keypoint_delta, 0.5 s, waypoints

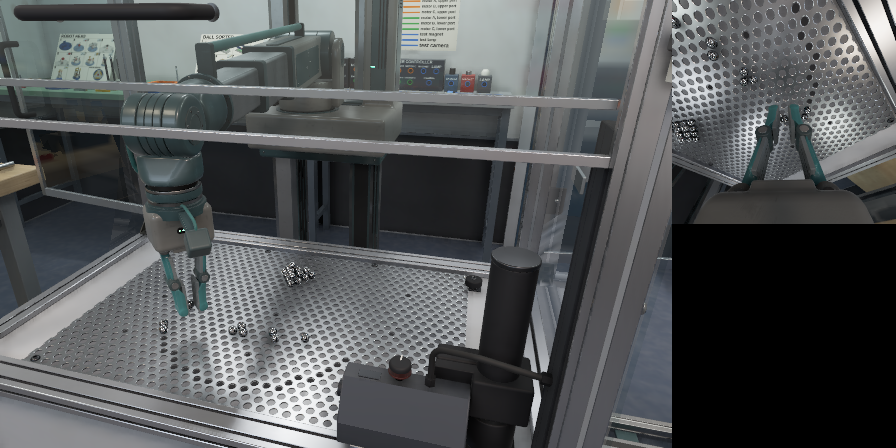R -191 334 531, 0 100 0, -85 0 -53, 11. Camera 382, 0 39 92, 100 0 0

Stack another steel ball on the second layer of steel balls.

R606489598496501498504501503
